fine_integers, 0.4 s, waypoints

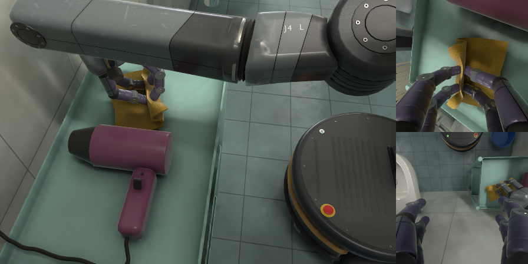R 731 -10 1101, 0 0 -100, 0 100 0, 151, tips 22 -87 176, 22 87 176, -22 87 176, -22 -87 176. L 718 225 832, -33 -14 -93, 86 36 -36, 1, tips 22 11 175, 22 -9 174, -22 -11 175, -22 10 174. Camera 538 698 1356, 9 -58 -81, -99 -15 -1
73057,-1047,110058,7,-31408,-8,15130,2211,-8740,17601,2211,8719,17607,-2211,8719,17607,-2211,-8719,17607,71806,22524,83249,-16106,-24158,4466,122,2170,1106,17460,2211,-937,17409,-2211,-1105,17477,-2211,961,17420

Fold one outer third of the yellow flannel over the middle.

73049,-1034,110066,8,-31414,-2,15130,2211,-8739,17601,2211,8718,17607,-2211,8718,17607,-2211,-8719,17607,71888,22622,83301,-16530,-24766,3275,1954,2218,2141,17602,2211,-2182,17607,-2211,-2125,17606,-2211,2168,17611
